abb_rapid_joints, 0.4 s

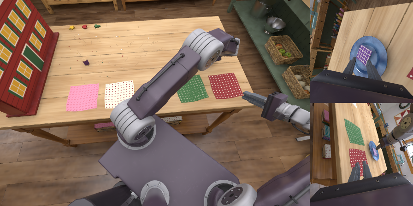R joints 15 54 93 74 64 -40, 531 -81 92, 26 83 -50, 35 40 85, 12. L joints -10 58 68 -58 42 -165, 663 227 82, 48 49 -73, -40 -62 -68, 39. Torso joints 607. Camera -9 39 698, 34 28 -90, 64 -77 0
T_ROB_R: MoveAbsJ [15.2,53.7,93.2,74.3,64.0,-40.3], vmax, fine, tool0;
T_ROB_R: g_MoveTo 11.9;
T_ROB_L: MoveAbsJ [-10.4,58.4,67.8,-57.7,42.1,-165.0], vmax, fine, tool0;
T_ROB_L: g_MoveTo 38.6;
Set_torso [607.2];

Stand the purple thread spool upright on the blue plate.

T_ROB_R: MoveAbsJ [15.2,53.7,93.2,74.3,63.9,-40.3], vmax, fine, tool0;
T_ROB_L: MoveAbsJ [-7.9,49.0,79.2,-55.6,36.0,-152.1], vmax, fine, tool0;
T_ROB_L: g_MoveTo 43.6;
